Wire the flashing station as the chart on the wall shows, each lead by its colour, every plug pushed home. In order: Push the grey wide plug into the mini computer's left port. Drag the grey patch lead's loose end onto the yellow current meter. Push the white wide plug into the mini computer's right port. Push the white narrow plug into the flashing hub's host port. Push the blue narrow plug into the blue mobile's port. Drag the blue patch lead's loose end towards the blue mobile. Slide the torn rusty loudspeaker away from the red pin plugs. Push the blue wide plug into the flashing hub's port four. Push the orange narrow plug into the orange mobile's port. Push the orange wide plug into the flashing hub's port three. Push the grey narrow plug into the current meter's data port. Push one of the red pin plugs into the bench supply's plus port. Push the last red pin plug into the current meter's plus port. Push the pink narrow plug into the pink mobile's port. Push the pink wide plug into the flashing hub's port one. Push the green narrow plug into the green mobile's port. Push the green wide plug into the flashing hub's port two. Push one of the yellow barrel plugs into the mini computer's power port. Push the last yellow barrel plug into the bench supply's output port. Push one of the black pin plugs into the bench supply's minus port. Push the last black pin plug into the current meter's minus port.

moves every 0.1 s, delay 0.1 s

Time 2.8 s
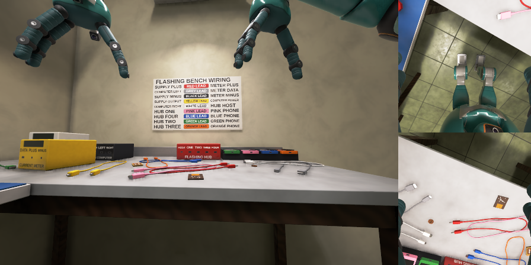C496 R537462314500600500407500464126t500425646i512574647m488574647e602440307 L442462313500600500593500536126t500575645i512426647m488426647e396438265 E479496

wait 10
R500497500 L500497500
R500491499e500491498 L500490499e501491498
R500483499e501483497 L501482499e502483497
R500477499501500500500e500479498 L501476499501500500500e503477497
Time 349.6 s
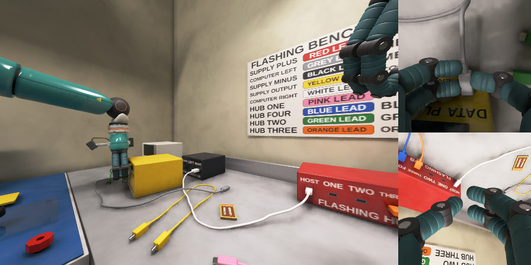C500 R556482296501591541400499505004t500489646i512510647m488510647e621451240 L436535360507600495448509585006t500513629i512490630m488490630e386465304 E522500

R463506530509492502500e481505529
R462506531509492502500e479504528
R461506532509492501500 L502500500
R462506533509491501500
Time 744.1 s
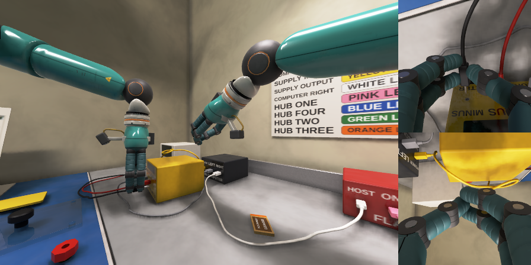C500 R500503348452559565419500441000t500497644i512503645m488503646e583474260 L461531334498600496458502591004t500510644i512490646m488490647e394451312 E536500

R484514512501499501500
R491514507
R497513502
R499510500
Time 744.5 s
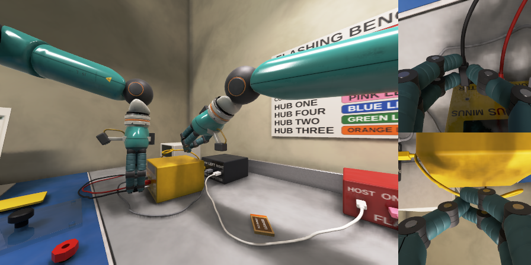C500 R493510354450558565421500439000t500497644i512503645m488503646e576479263 L461531334498600496458503591004t500510644i512490646m488490647e394451312 E536500

R500507500
R500504500
hold
R500500500
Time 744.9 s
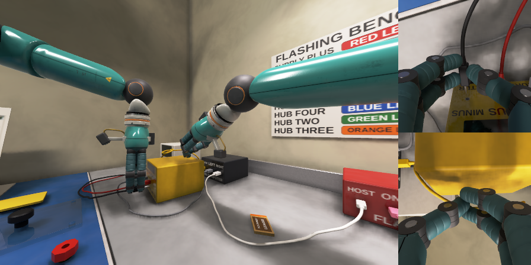C500 R493512354450558565421500439000t500497644i512503645m488503646e575481263 L461531334498600496458503591004t500510644i512490646m488490647e394451312 E536500

hold
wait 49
R500503500
R500506501
R500506501
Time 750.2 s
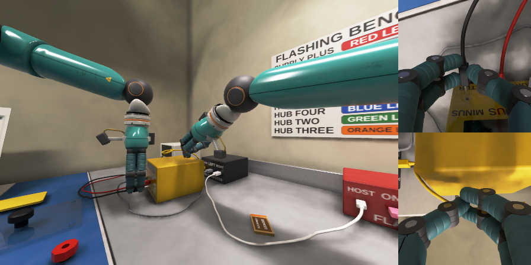C500 R493513354450558565421500439000t500497644i512503645m488503646e575481263 L461531334498600496458503591004t500510644i512490646m488490647e394451312 E536500

R500505501
R500505500
R500504499
R501504500
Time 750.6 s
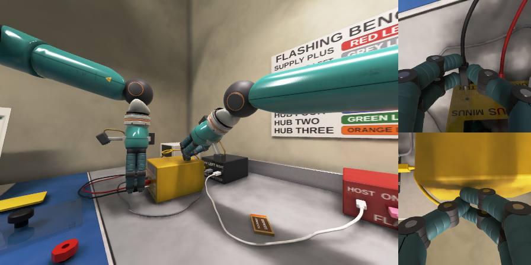C500 R493515354450557565421500439000t500497644i512503645m488503646e575482263 L461531334498600496458502591004t500510644i512490646m488490647e394451312 E536500

R501504500
hold
hold
L502501501499500501500
L504502503498500502500
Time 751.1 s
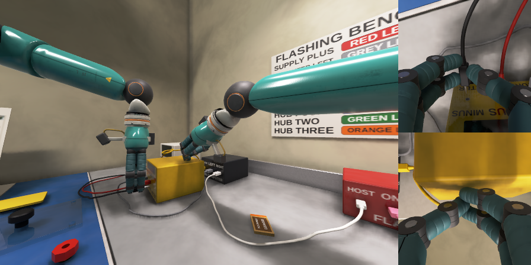C500 R493515354450557565421500439000t500497644i512503645m488503646e575482263 L461531334498600496458503591004t500510644i512490646m488490647e394451312 E536500

L505501504
L505501503
L503500502
hold
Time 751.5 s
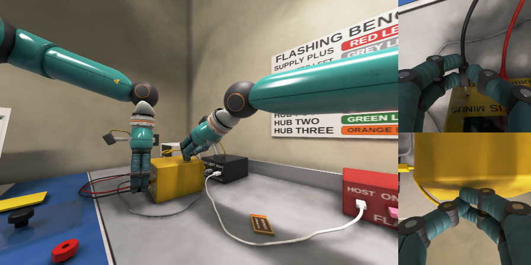C500 R493515354450557565421500439000t500497644i512503645m488503646e575482263 L463532335497600495458503591004t500510644i512490646m488490647e397451315 E536500

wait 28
L500501501
hold
L501501502
L502501503
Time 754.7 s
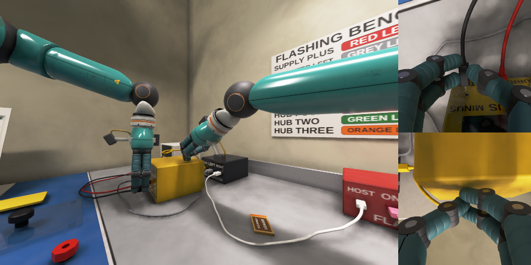C500 R493515354450557565421500439000t500497644i512503645m488503646e575482263 L463532335497600495458503591004t500510644i512490646m488490647e397451315 E536500

L503501502
L503501501
L502500501
hold
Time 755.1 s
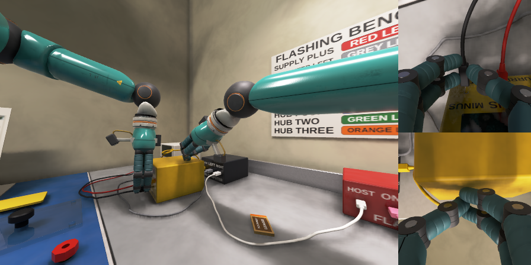C500 R493515354450557565421500439000t500497644i512503645m488503646e575482263 L464532336497600495458503591004t500510644i512490646m488489647e398450316 E536500

hold
hold
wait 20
L502500502
L503500503
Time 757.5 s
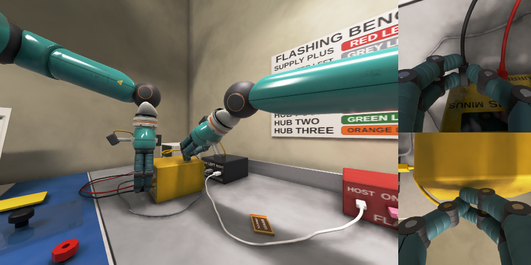C500 R493515354450557565421500439000t500497644i512503645m488503646e575482263 L464532336497600495458503591004t500510644i512490646m488489647e398450316 E536500

L505500504
L506500504
L505500504
L505500504
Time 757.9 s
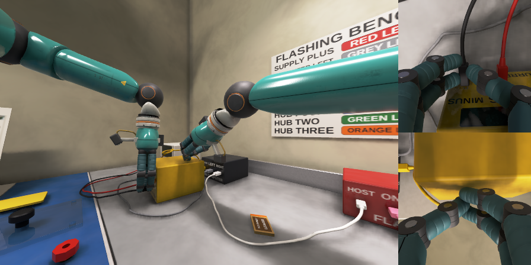C500 R493515354450557565421500439000t500497644i512503645m488503646e575482263 L465532337496600494458503591004t500510644i512489646m488489647e400450317 E536500

L506500504
L506500504
hold
hold
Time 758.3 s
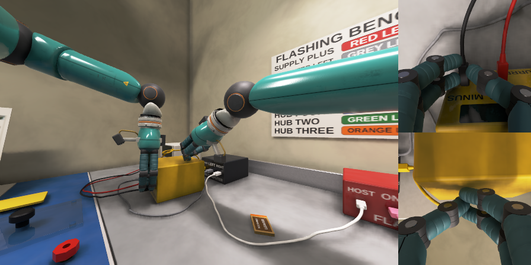C500 R493515354450557565421500439000t500497644i512503645m488503646e575482263 L466532337496600494458504591004t500510644i512489646m488489647e401450318 E536500

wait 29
L504500503
hold
L504500504
L505500504
L505500504501501500500
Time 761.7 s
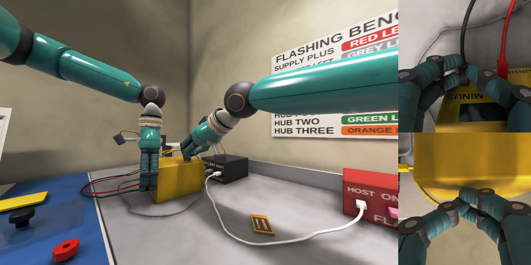C500 R493515354450557565421500439000t500497644i512502645m488503646e575483263 L466532338496600494458504591003t500510644i512489646m488489647e402450319 E536500

hold
hold
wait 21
L503500502
L502499501
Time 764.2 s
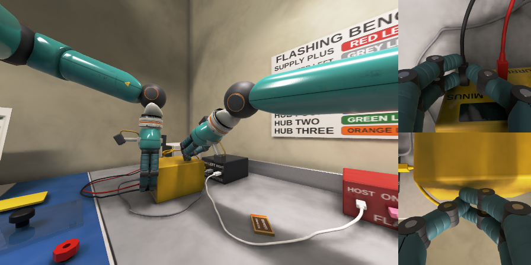C500 R493515354450557565421500439000t500497644i512502645m488503646e575483263 L466532338496600495459503591003t500510644i512489646m488489647e402450319 E536500

L501499500
L499499499
L498499499
L497500498
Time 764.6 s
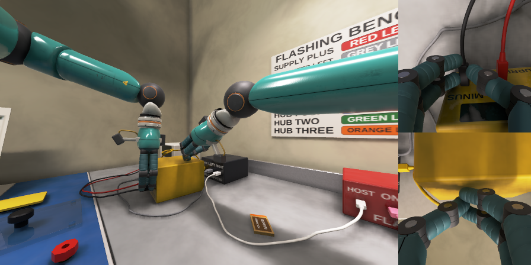C500 R493515354450557565421500439000t500497644i512503645m488503646e575482263 L466532337496600495459503591003t500510644i512490646m488489647e400450318 E536500

hold
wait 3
Lt500484492m500515493
L498500499t500490495i500508496m500509495
Lt500501499i500498499m500499498
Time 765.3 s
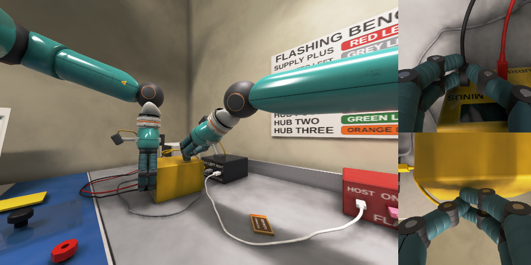C500 R493515354450557565421500439000t500497644i512503645m488503646e575482263 L466532337496600496459503591003t500510644i512490646m488489647e400450318 E536500

L499500499t500508501i500492501m500493500
Lt500509501i500491501m500493500
Lt500509501m500493501
Lt500504500i500497500m500497500
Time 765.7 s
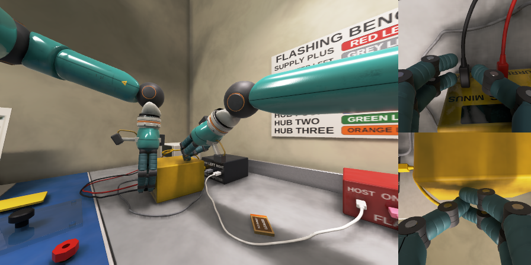C500 R493515354450557565421500439000t500497644i512503645m488503646e575482263 L466532337496600495459503591017t500518645i512483646m488483646e400450318 E536500

hold
Lt500499500
L499497501
L499494501
L500492500
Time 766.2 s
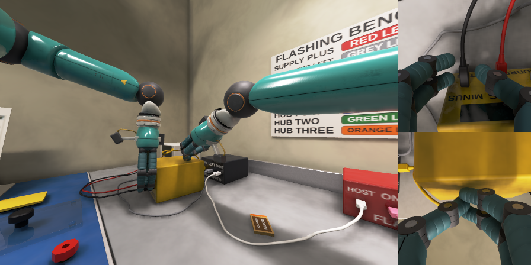C500 R493515354450557565421500439000t500497644i512503645m488503646e575482263 L465531337496600495459503591021t500520645i512482646m488482646e400450318 E536500

L500490499
L499489499
L498487499
L497484498
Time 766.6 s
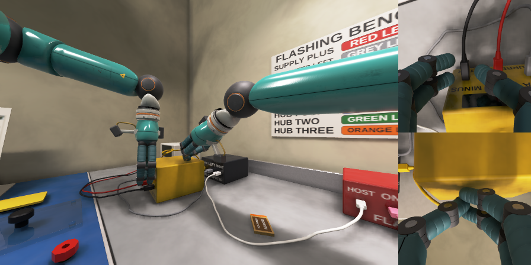C500 R493515354450557565421500439000t500497644i512503645m488503646e575482263 L465526337496600495459503591021t500519645i512482646m488482646e399450316 E536500

L495483497
L495485497
L496488498
L499492500
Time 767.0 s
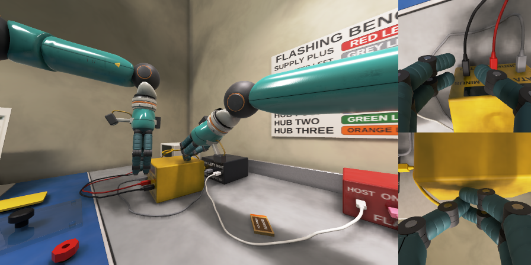C500 R493515354450557565421500439000t500497644i512503645m488503646e575482263 L463519335496600495459503591021t500519645i512482646m488482646e395450313 E536500

hold
hold
hold
hold
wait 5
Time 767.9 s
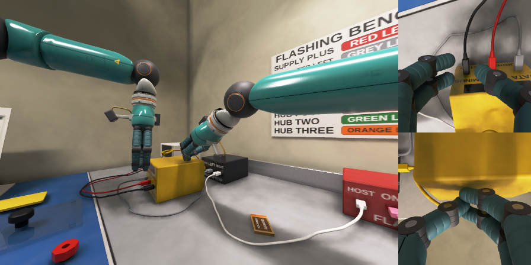C500 R493515354450557565421500439000t500497644i512503645m488503646e575482263 L463518335496600495459503591021t500519645i512482646m488482646e395450313 E536500

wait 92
R501501500 L494496505501499499500
R501497500 L486490511502498499500
R500491499 L477485519503497498500
R501486498m500492496 L472482526503496498500
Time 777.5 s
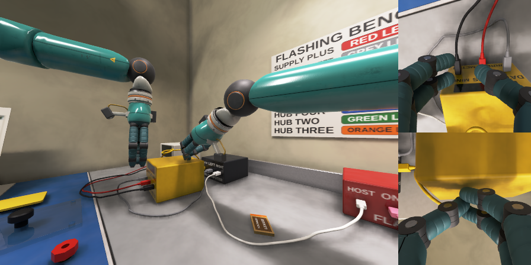C500 R493514354450558565421500439000t500497644i512503645m488503646e575482263 L459515339497600497457502590021t500519645i512482646m488482646e393450311 E536500

R505483495 L473487532502496499500
R509480490499501499500 L478494538502496500500
R517477483499503499500 L482498544501496500500
R524475477498504499500 L484500547500497500500
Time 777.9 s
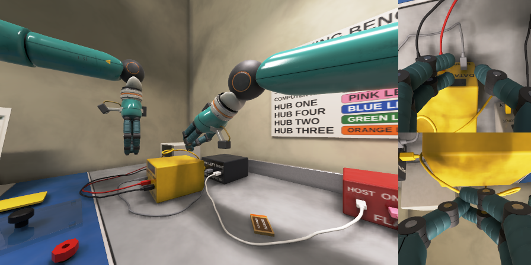C500 R496506350452558565420500440000t500497644i512503645m488503646e578478262 L448510354500600500452500588021t500519645i512482646m488482646e389452307 E536500

R528474473497505499500 L484502547500497500500
R528475472496505498500 L484502546501497500500
R530481471495506498500 L487503542501497501500
R532485469493508497500e524478481 L493505539501497501500e523495518
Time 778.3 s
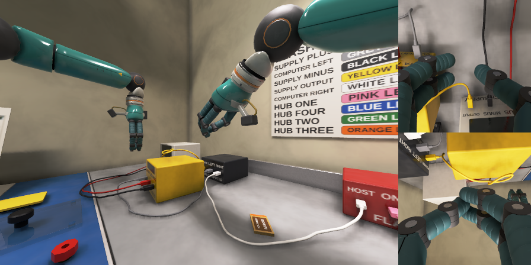C500 R508495339458562566415500447000t500497644i512503645m488503646e590470256 L441511374500600499448501585021t500519645i512482646m488482646e396450313 E536500

R534488469491510497500e522476480 L501507535
R535489469490511497500 L506507531
R534490470489511497500 L507511527
R533491470489511497500 L508512527
